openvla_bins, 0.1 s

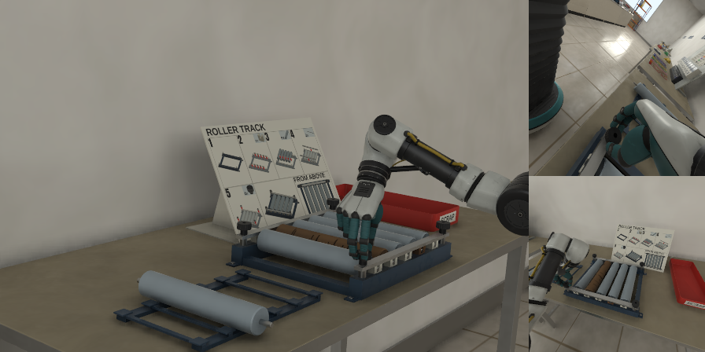R 195 149 1571, -5 98 19, -47 14 -87, 22, tips 16 27 124, 24 65 125, 6 64 125, -10 43 56, -22 42 51. Base. Camera 532, 5 -98 -19

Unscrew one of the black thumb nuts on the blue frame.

128 129 128 129 129 128 21 127 117 134 129 133 130 128 135 132 128 128 128 128 128 128 128 128 128
